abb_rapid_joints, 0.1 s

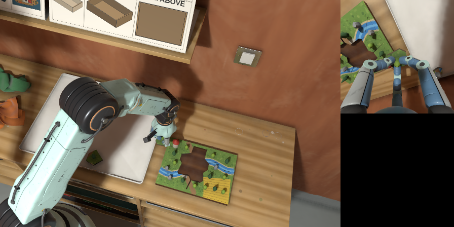R joints 29 37 100 4 39 -65, 448 -251 111, 0 2 -100, 84 54 1, 10, tips 0 -13 146, 11 6 146, -11 7 145. Torso joints 321. Base. Camera -83 -381 1200, 51 10 -85, 27 -96 4
MoveAbsJ [29.4,37.4,100.2,4.2,39.4,-65.3], vmax, fine, tool0;
g_MoveTo 10.2;
Set_thumb [0.0,-13.4,145.9];
Set_index [11.1,6.3,145.9];
Set_middle [-11.4,6.6,145.4];
Set_torso [321.5];
Set_base [0.0,0.0,0.0];

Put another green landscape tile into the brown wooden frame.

MoveAbsJ [34.8,38.3,98.8,3.5,40.4,-69.6], vmax, fine, tool0;
g_MoveTo 0.0;
Set_thumb [0.0,0.9,138.1];
Set_index [-5.9,-4.7,134.9];
Set_middle [4.6,-3.4,135.4];
Set_base [-0.1,0.0,0.0];
